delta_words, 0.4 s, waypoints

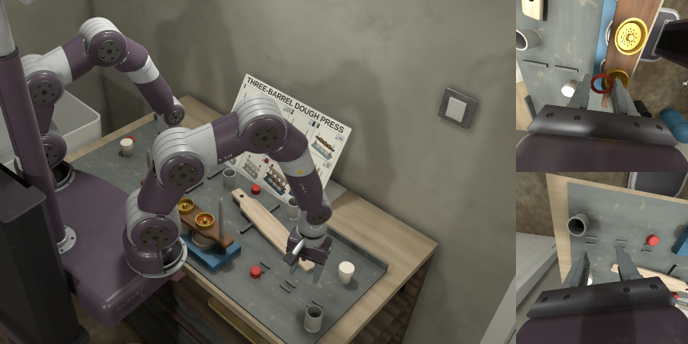R 157 1082 894, 0 100 0, -91 -1 41, 49. L -193 1069 1222, 0 100 0, -68 0 -73, 40. Base. Camera 1226, 3 65 76, 100 -4 0

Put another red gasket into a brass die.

R right 15 down 13 near 37 ccw 10 L left 19 down 10 near 20 tipaway 0 close 3 B500500500
